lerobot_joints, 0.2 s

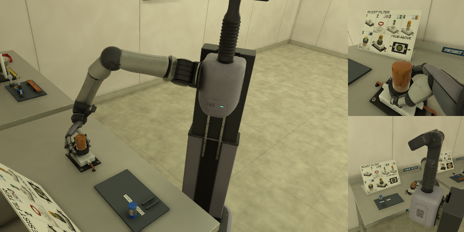R joints 124 56 -49 84 -90 73 86, 323 -505 58, 34 61 -72, 88 -48 1, 53, tips 13 4 105, 20 69 105, 5 70 105, -8 34 50. Torso joints 833. Base. Camera 1086 56 776, -83 -20 -52, -27 96 7
{"j1.pos": 123.6, "j2.pos": 56.5, "j3.pos": -48.9, "j4.pos": 84.3, "j5.pos": -90.1, "j6.pos": 72.7, "j7.pos": 86.1, "grip.pos": 66, "thumb_x.pos": 12.7, "thumb_y.pos": 4.1, "thumb_z.pos": 104.6, "index_x.pos": 19.8, "index_y.pos": 69.3, "index_z.pos": 105.2, "middle_x.pos": 5.2, "middle_y.pos": 69.7, "middle_z.pos": 105.3, "ring_x.pos": -8.1, "ring_y.pos": 34.1, "ring_z.pos": 50.2, "t1.pos": 833.2, "forward.pos": 0.0, "left.pos": 0.0, "turn_left.pos": 0.0}

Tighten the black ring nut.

{"j1.pos": 134.3, "j2.pos": 51.6, "j3.pos": -52.8, "j4.pos": 107.4, "j5.pos": -59.7, "j6.pos": 61.3, "j7.pos": 75.7, "grip.pos": 47, "thumb_x.pos": 13.8, "thumb_y.pos": 23.9, "thumb_z.pos": 103.4, "index_x.pos": 19.0, "index_y.pos": 60.5, "index_z.pos": 104.4, "middle_x.pos": 5.2, "middle_y.pos": 61.9, "middle_z.pos": 104.0, "ring_x.pos": -8.1, "ring_y.pos": 34.2, "ring_z.pos": 48.6, "t1.pos": 833.2, "forward.pos": 0.1, "left.pos": 0.0, "turn_left.pos": 0.0}
